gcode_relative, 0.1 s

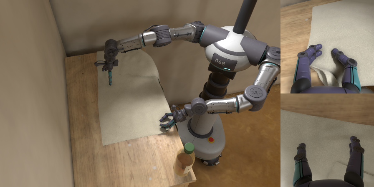R 396 -469 915, 17 -13 -98, -61 -79 0, 83, tips 0 -50 96, 8 49 97, -8 50 97. L 480 -118 892, 58 -65 -50, -81 -55 -21, 19, tips 0 15 96, 8 -15 97, -8 -15 97. Camera 1003 78 1790, -54 -32 -78, -51 86 0

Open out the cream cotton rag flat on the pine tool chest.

T1 G91 G1 X-8.0 Y-5.5 Z-4.7 A1.0 B1.5 C-0.9 S83.2
T2 G91 G1 X0.0 Y0.0 Z0.0 A0.0 B0.0 C0.0 S20.8
